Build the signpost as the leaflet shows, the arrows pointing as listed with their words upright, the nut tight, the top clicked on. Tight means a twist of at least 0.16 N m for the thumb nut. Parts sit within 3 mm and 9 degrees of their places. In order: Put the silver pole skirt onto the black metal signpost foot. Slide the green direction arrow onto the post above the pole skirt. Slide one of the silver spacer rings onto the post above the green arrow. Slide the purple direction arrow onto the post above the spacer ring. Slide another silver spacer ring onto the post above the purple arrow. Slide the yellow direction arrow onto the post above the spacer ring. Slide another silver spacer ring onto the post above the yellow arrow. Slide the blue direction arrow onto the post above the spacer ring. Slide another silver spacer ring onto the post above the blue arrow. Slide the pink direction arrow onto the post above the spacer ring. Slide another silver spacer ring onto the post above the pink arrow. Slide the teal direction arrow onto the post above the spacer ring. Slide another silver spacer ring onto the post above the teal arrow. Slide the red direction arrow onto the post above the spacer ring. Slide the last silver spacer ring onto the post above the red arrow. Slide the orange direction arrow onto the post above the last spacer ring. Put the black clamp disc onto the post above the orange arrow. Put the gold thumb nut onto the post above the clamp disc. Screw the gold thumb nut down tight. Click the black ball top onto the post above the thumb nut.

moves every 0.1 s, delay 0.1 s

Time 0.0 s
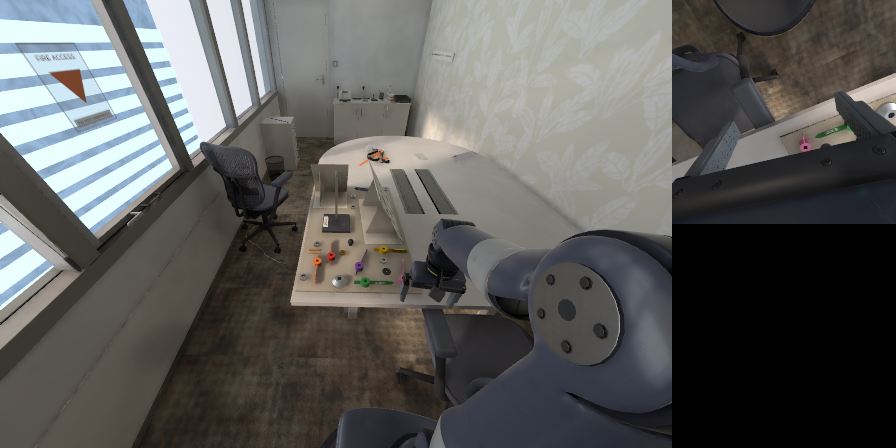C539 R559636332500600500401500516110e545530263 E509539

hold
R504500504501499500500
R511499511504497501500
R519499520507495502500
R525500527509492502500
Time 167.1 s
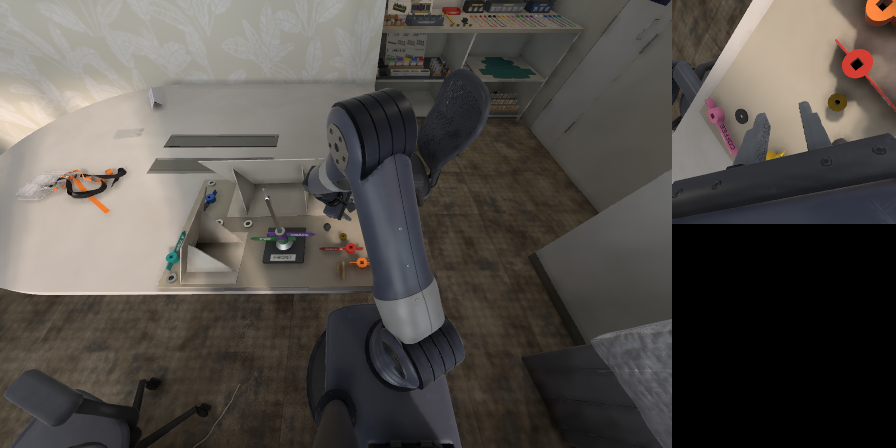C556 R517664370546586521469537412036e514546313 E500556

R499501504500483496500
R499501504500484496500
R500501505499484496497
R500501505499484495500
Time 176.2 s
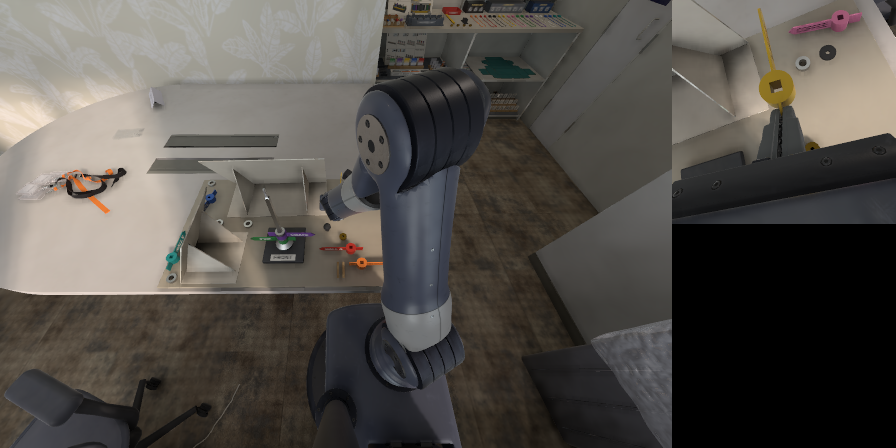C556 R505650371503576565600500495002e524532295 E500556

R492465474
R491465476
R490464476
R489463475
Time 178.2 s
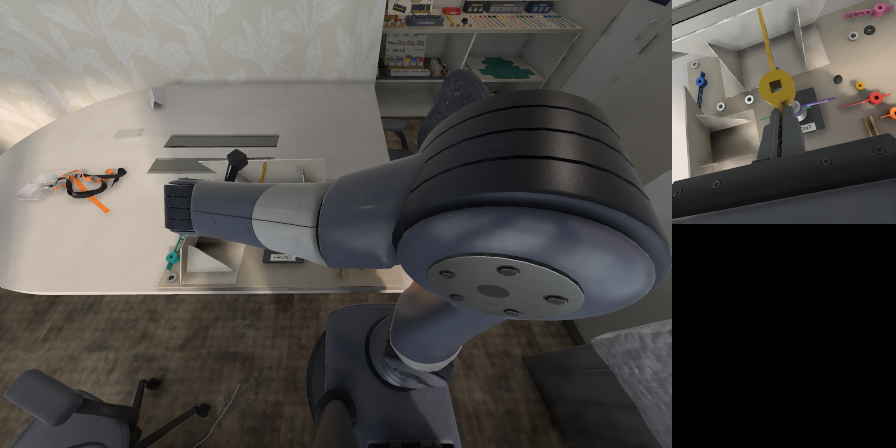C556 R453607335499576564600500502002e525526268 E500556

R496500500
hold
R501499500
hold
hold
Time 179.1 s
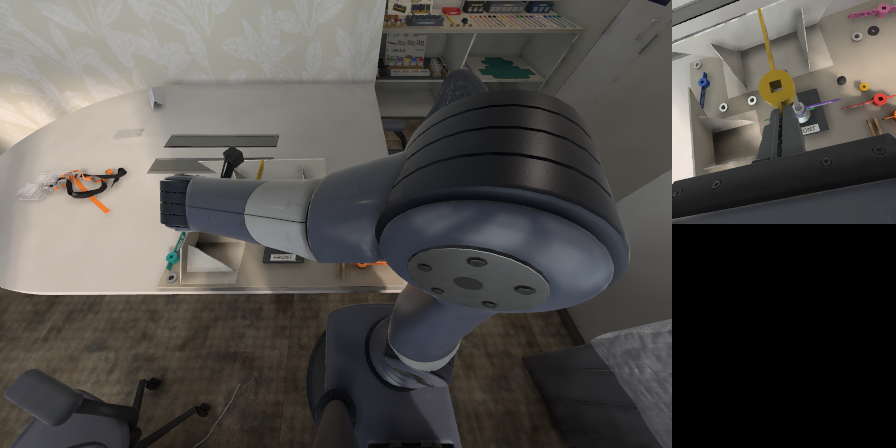C556 R453607338499576564600500502002e524526270 E500556

R507499517
R507501516
R505504511
R503505505
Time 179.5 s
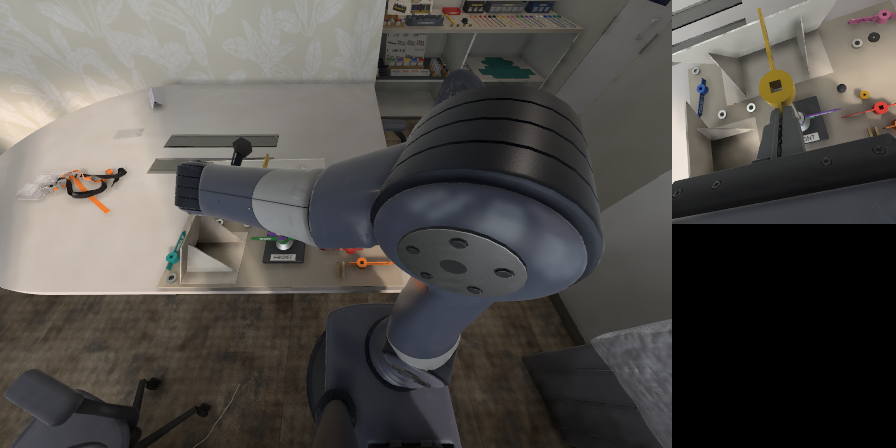C556 R455608344499577564600500502002e523527271 E500556

R502503501
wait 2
R501499500
R501500500
R501502500
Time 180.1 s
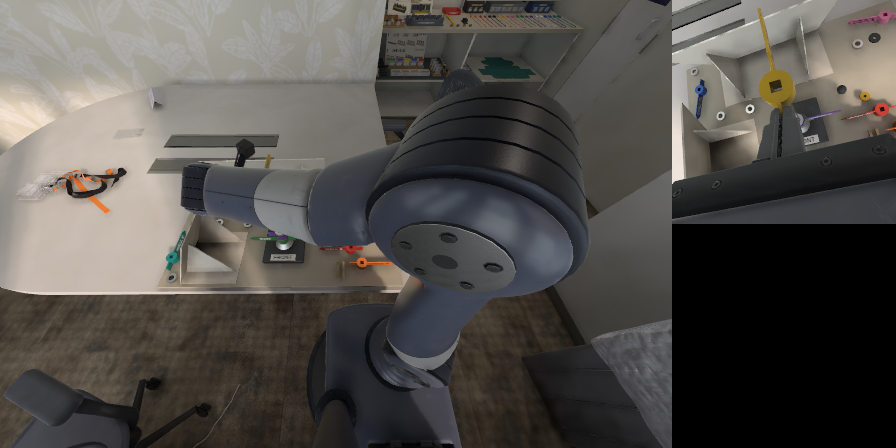C556 R455609344499576565600500502002e523527272 E500556

R501504500
R502505500
R502505500
R501505500
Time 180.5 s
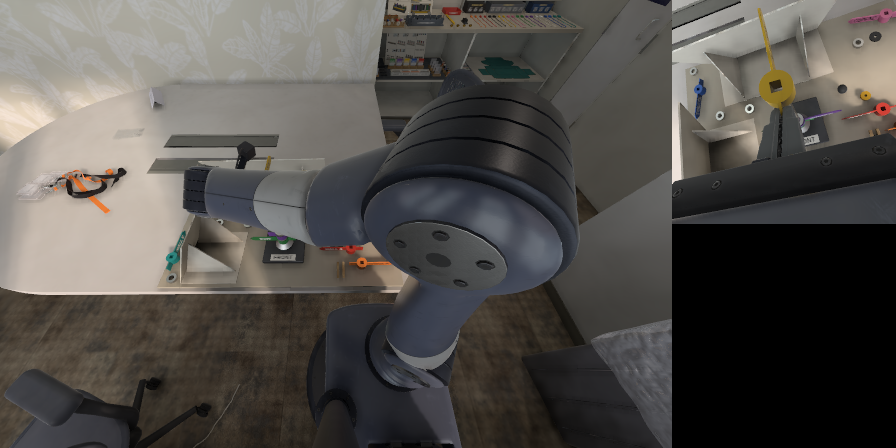C556 R455611344499576565600500502002e522527272 E500556

R501505500
R501505499
R501505499
R501505500
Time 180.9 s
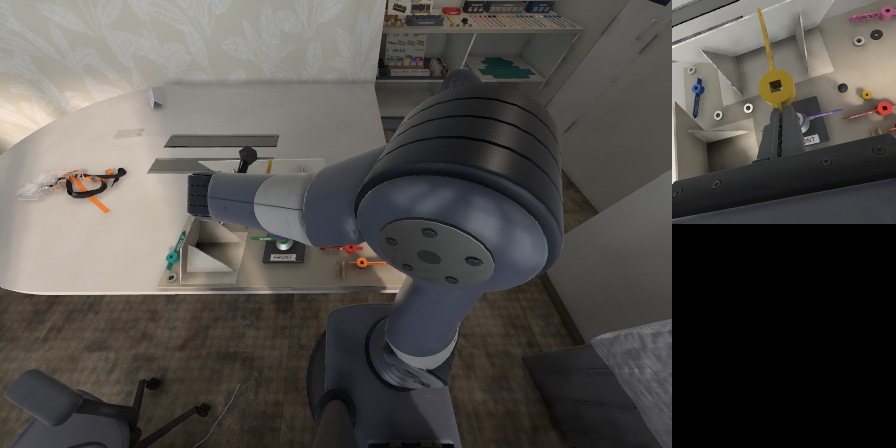C556 R455613344499576565600500502002e521527273 E500556

R501505500
R502503500
hold
hold
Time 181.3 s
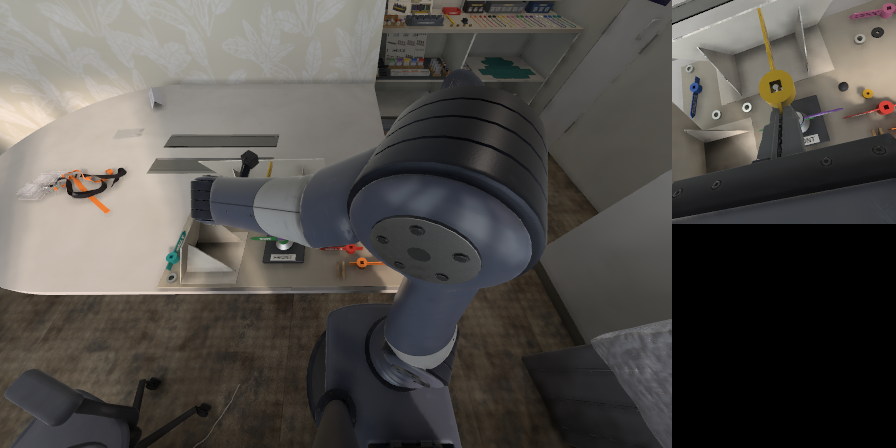C556 R455615344499576565600500502002e521528273 E500556

hold
R501500500
R500501499
R500503499
R501504499
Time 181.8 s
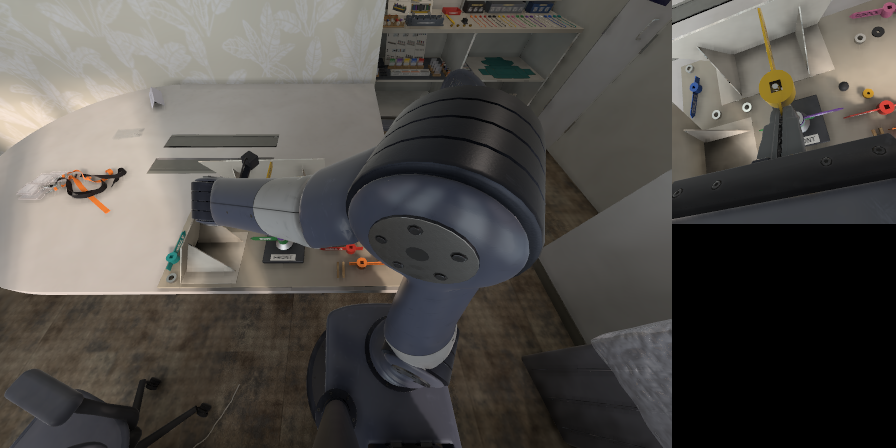C556 R455616344499576565600500502002e520528273 E500556

R502505500
R502505500
R502505500
R501505500
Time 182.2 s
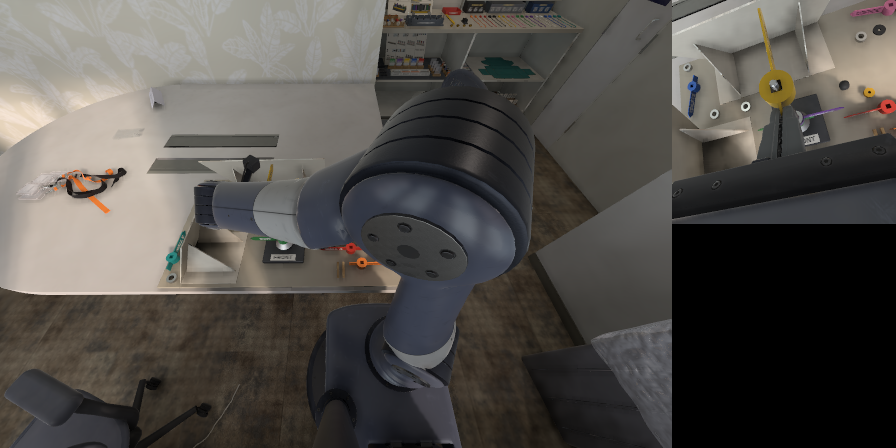C556 R455619344499576565600500502002e519528274 E500556

R501505500
R501505499
R501505499
R502505500
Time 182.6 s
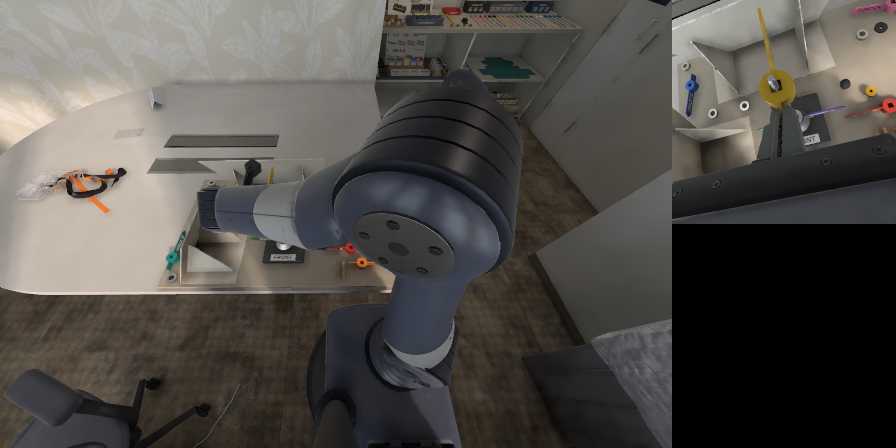C556 R455621344499576565600500502002e518528274 E500556

R502505500
R502505500
R502505500
R502505500
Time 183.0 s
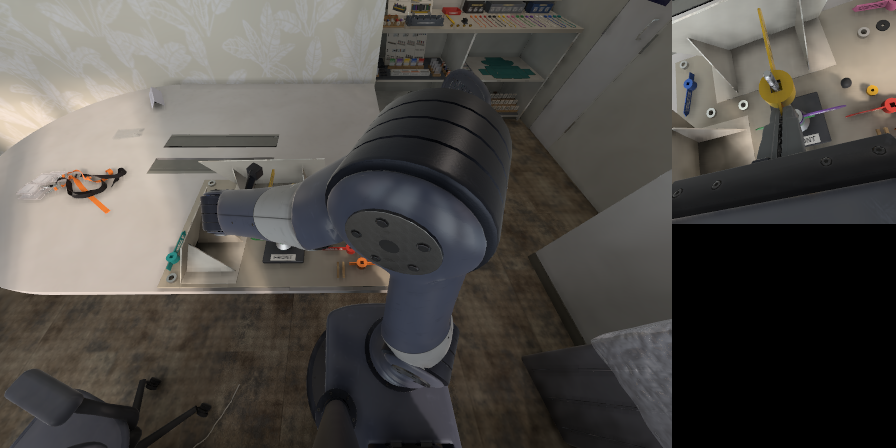C556 R455623344498576565600500502002e517529275 E500556

R502505499
R502505499
R502505500
R502506500
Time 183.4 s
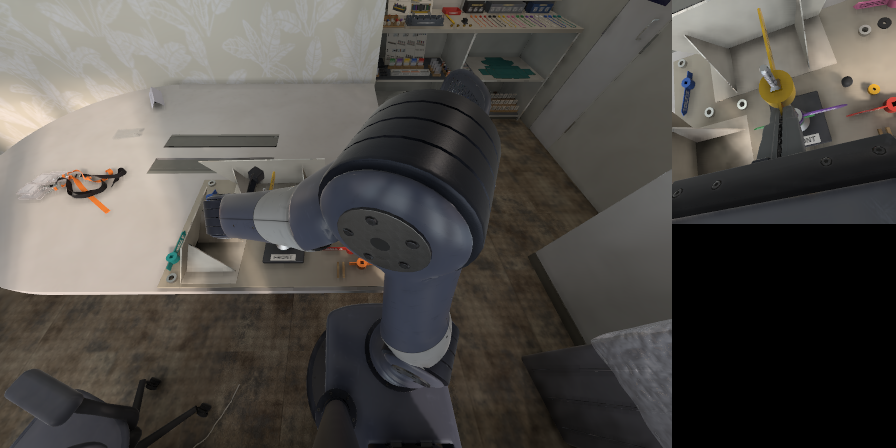C556 R455626344498576565600500502002e516529275 E500556

R501506500
R501505500
R501505499
R502505499
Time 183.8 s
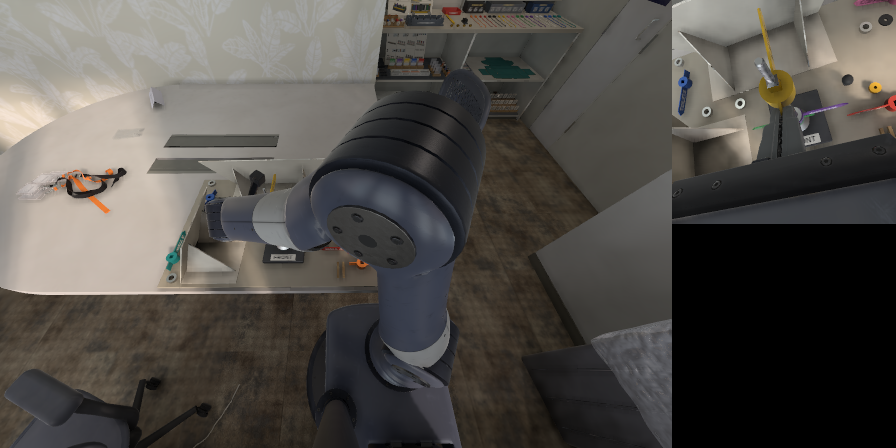C556 R455628344499576565600500502002e514530276 E500556

R502505500
R502505500
R501505500
R501505500
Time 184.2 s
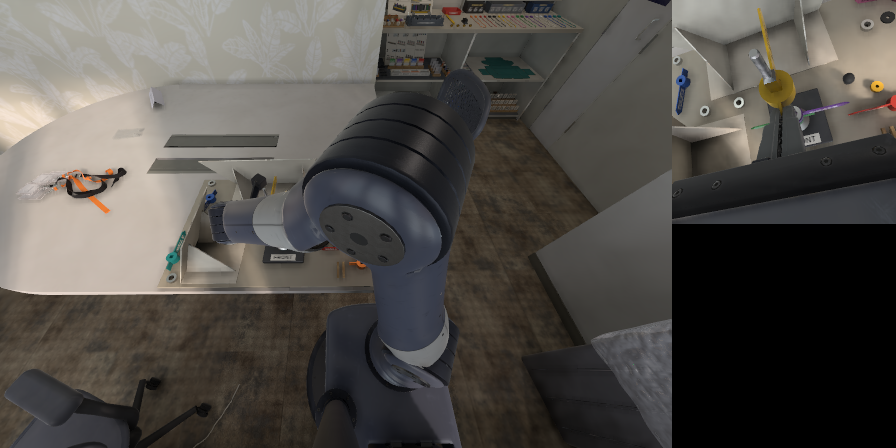C556 R455631344499576565600500502002e513531277 E500556

R501505500
R501505500
R501505500
R501505500
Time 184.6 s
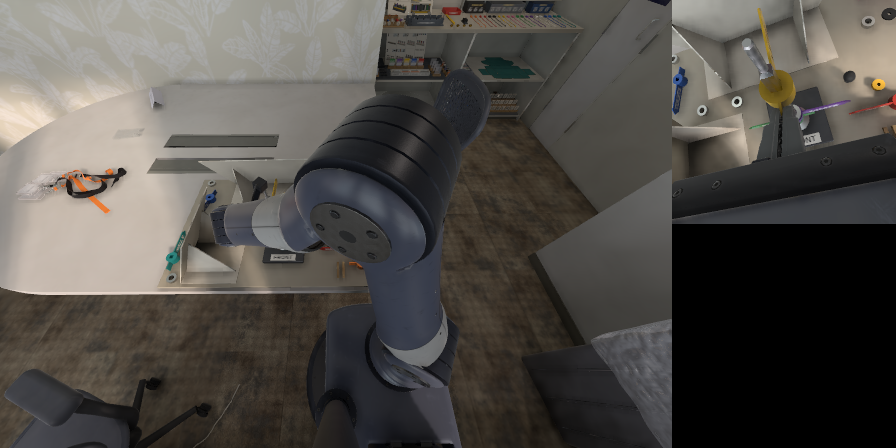C556 R455633344499576565600500502002e511531278 E500556

R501505499
R501505499
R501505500
R501505500
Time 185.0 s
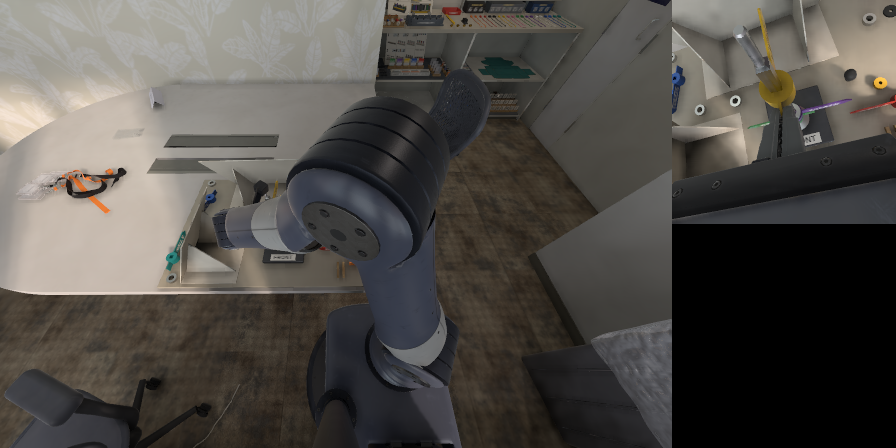C556 R455636344499576565600500502002e510532279 E500556

R501505500
R501505500
R501505499
R501505499
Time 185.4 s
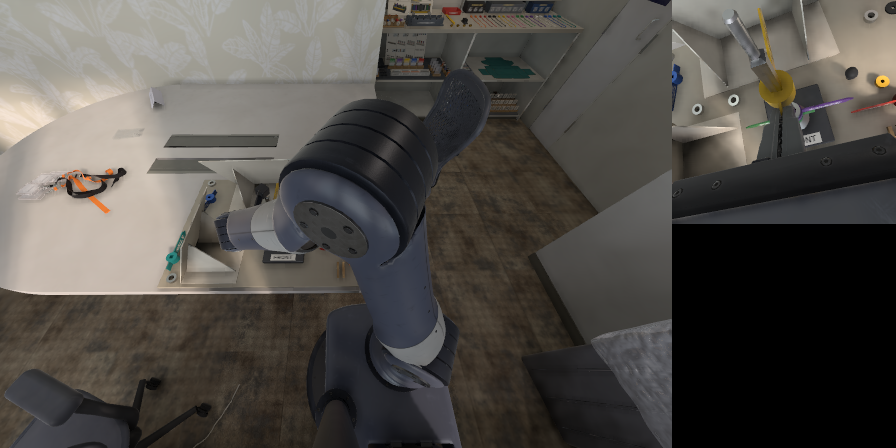C556 R455638344499576565600500502002e508533279 E500556

R501505500
R501506500
R501505500
R501505499
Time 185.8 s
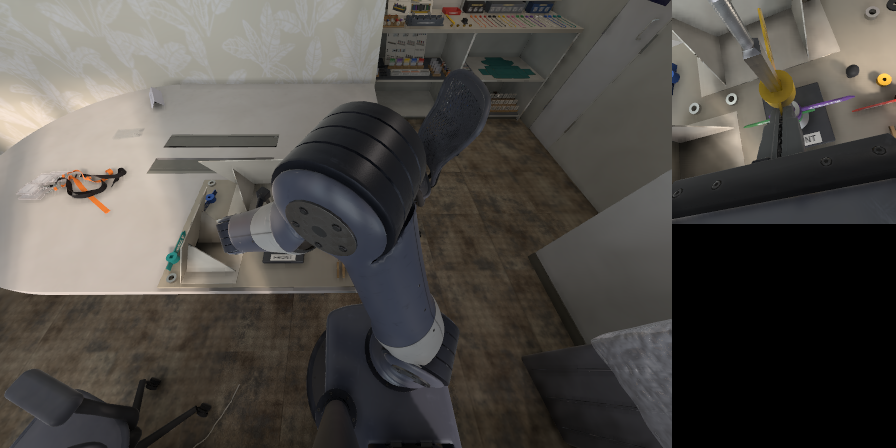C556 R455641344499576565600500502002e506534280 E500556

R501505499
R501505500
R501505500
R501505500
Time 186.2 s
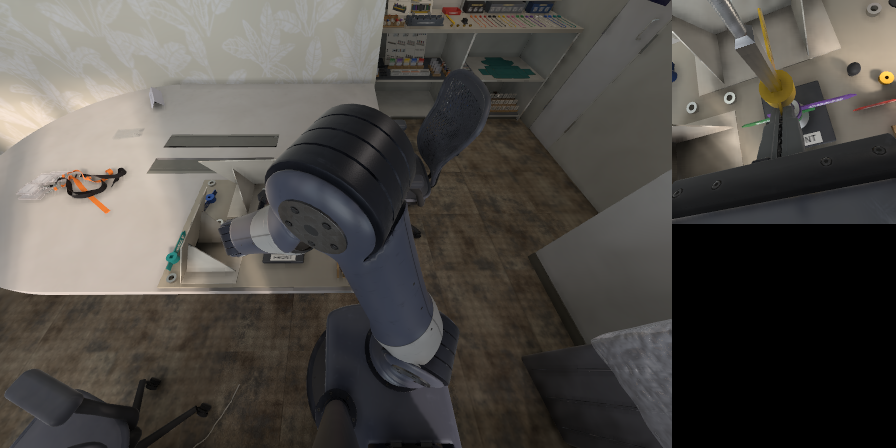C556 R455644344499576565600500502002e505535281 E500556

R501505499
R501505499
R501505500
R501505500
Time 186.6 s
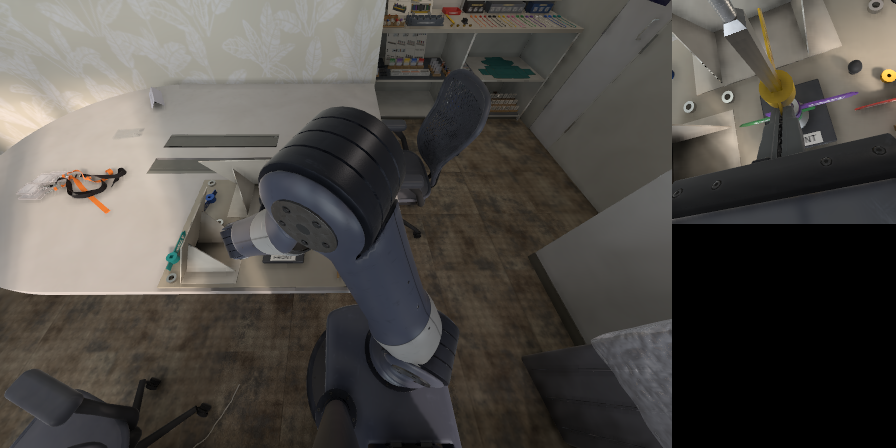C556 R455646344499576565600500502002e503536282 E500556

R501505499
R501505499
R502505499
R502504499
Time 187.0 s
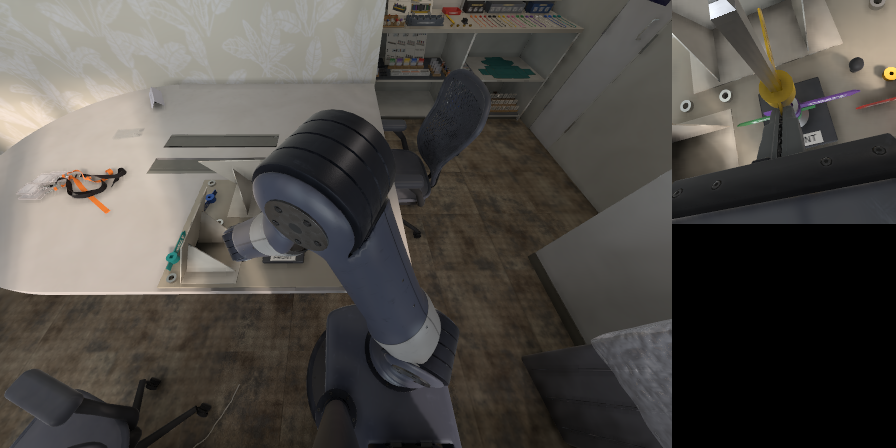C556 R455648344499576565600500502002e502537283 E500556

R502505499
R502506499
R502506499
R502505499
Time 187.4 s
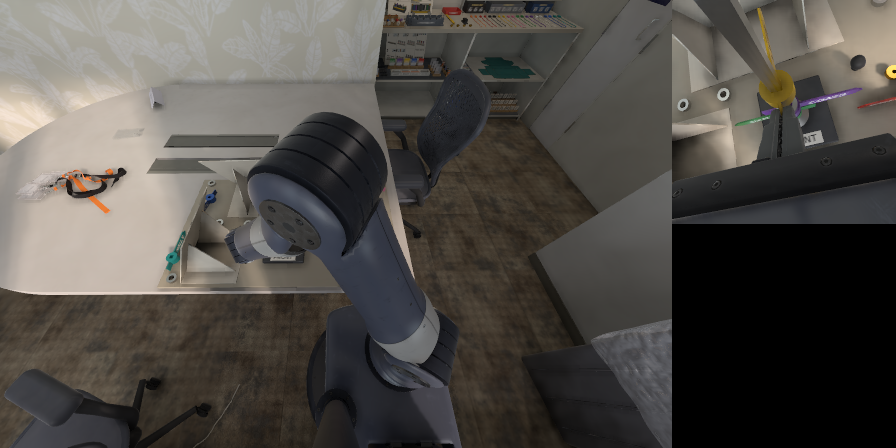C556 R455651344498576565600500502002e500538283 E500556

R502505499
R502505499
R502505499
R502506499
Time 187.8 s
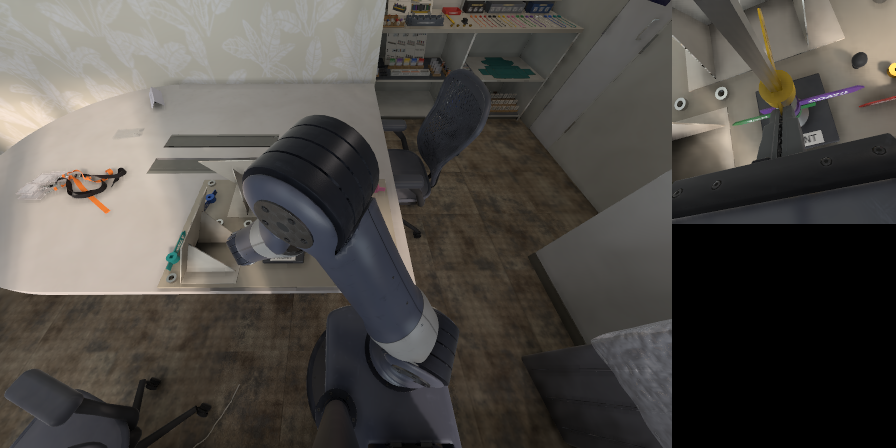C556 R455653344498576565600500502002e499539284 E500556

R502506499
R502505499
R502505499
R502506499
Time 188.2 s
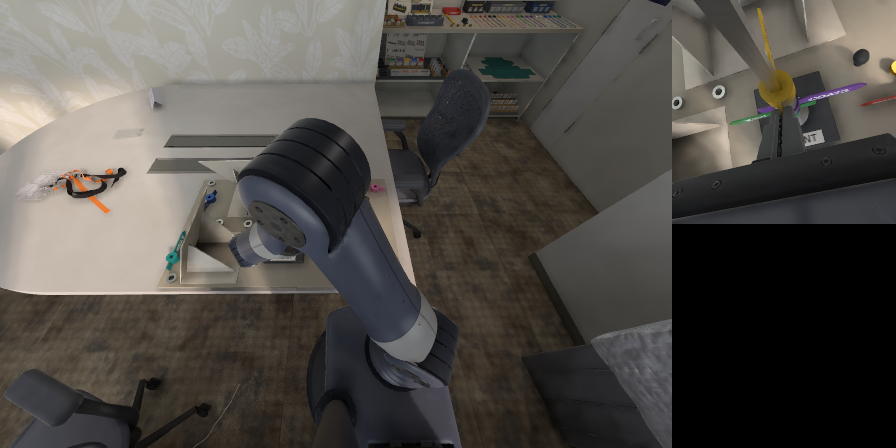C556 R455656344498576565600500502002e497540285 E500556

R501506499
R501505500
R501505500
R501505500
